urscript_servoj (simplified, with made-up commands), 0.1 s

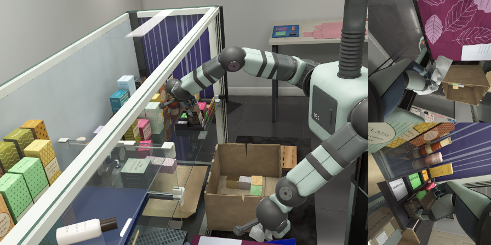R joints 116 1 -21 68 51 -60 41, 475 -462 385, -37 2 -93, -24 -97 7, 45, tips 17 12 105, 17 70 106, 3 68 107, -11 66 102. L joints 138 39 4 104 6 -60 92, 416 225 359, 3 -93 -36, 55 -28 79, 0, tips 8 -38 103, 18 -40 105, 3 -44 108, -10 -38 102. Torso joints 824. Base. Camera 702 966 1093, -11 -88 -46, -98 19 -11
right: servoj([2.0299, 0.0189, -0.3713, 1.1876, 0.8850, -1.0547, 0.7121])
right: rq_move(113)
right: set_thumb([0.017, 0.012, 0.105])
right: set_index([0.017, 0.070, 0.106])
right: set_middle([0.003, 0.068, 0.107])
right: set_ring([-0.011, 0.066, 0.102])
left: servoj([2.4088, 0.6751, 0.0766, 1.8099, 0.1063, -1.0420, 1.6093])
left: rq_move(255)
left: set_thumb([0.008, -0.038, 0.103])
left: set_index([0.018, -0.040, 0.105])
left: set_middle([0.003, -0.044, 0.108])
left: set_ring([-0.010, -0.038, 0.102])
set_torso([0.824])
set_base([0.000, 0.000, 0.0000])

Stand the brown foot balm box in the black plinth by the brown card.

right: servoj([2.1118, 0.0720, -0.2904, 1.2776, 0.8841, -0.9512, 0.7714])
right: rq_move(161)
right: set_thumb([0.016, 0.046, 0.095])
right: set_index([0.017, 0.059, 0.105])
right: set_middle([0.004, 0.049, 0.101])
right: set_ring([-0.011, 0.062, 0.101])
left: servoj([2.4095, 0.6754, 0.0764, 1.8108, 0.1066, -1.0416, 1.6098])
left: set_thumb([0.016, -0.064, 0.089])
left: set_index([0.015, -0.024, 0.096])
left: set_middle([0.004, -0.029, 0.099])
set_base([0.000, 0.000, 0.0003])
